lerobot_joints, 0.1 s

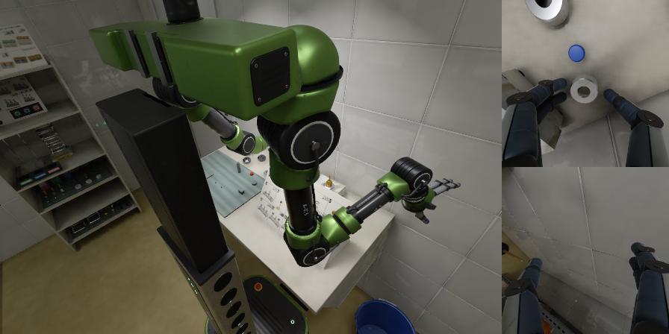R joints 24 -1 120 -6 -99 -5, 539 -436 294, 78 -37 -50, 51 -9 86, 126, tips 0 -75 146, 12 74 147, -12 74 147. L joints 7 27 45 -30 -48 -123, 632 325 25, -6 -7 -100, 66 74 -9, 54, tips 0 36 145, 12 -35 146, -12 -35 146. Torso joints 770. Base. Camera -224 -472 939, 48 63 -61, 73 -67 -12
{"right_j1.pos": 23.6, "right_j2.pos": -1.4, "right_j3.pos": 120.3, "right_j4.pos": -5.7, "right_j5.pos": -98.8, "right_j6.pos": -5.3, "right_grip.pos": 100, "right_thumb_x.pos": 0.0, "right_thumb_y.pos": -74.9, "right_thumb_z.pos": 145.6, "right_index_x.pos": 11.5, "right_index_y.pos": 73.7, "right_index_z.pos": 146.7, "right_middle_x.pos": -11.5, "right_middle_y.pos": 73.7, "right_middle_z.pos": 146.7, "left_j1.pos": 7.3, "left_j2.pos": 27.5, "left_j3.pos": 44.5, "left_j4.pos": -30.3, "left_j5.pos": -48.3, "left_j6.pos": -123.3, "left_grip.pos": 43, "left_thumb_x.pos": 0.0, "left_thumb_y.pos": 36.0, "left_thumb_z.pos": 145.2, "left_index_x.pos": 11.5, "left_index_y.pos": -34.7, "left_index_z.pos": 146.3, "left_middle_x.pos": -11.5, "left_middle_y.pos": -35.2, "left_middle_z.pos": 146.1, "t1.pos": 769.6, "forward.pos": 0.0, "left.pos": 0.0, "turn_left.pos": 0.0}

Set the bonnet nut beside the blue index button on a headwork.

{"right_j1.pos": 23.6, "right_j2.pos": -1.4, "right_j3.pos": 120.3, "right_j4.pos": -5.7, "right_j5.pos": -98.8, "right_j6.pos": -5.3, "right_grip.pos": 100, "right_thumb_x.pos": 0.0, "right_thumb_y.pos": -74.8, "right_thumb_z.pos": 145.6, "right_index_x.pos": 11.5, "right_index_y.pos": 73.6, "right_index_z.pos": 146.8, "right_middle_x.pos": -11.5, "right_middle_y.pos": 73.6, "right_middle_z.pos": 146.8, "left_j1.pos": 7.4, "left_j2.pos": 27.9, "left_j3.pos": 43.0, "left_j4.pos": -30.6, "left_j5.pos": -47.3, "left_j6.pos": -122.4, "left_grip.pos": 43, "left_thumb_x.pos": 0.0, "left_thumb_y.pos": 35.4, "left_thumb_z.pos": 145.3, "left_index_x.pos": 11.5, "left_index_y.pos": -35.6, "left_index_z.pos": 146.2, "left_middle_x.pos": -11.5, "left_middle_y.pos": -35.4, "left_middle_z.pos": 146.0, "t1.pos": 769.6, "forward.pos": 0.0, "left.pos": 0.0, "turn_left.pos": 0.0}
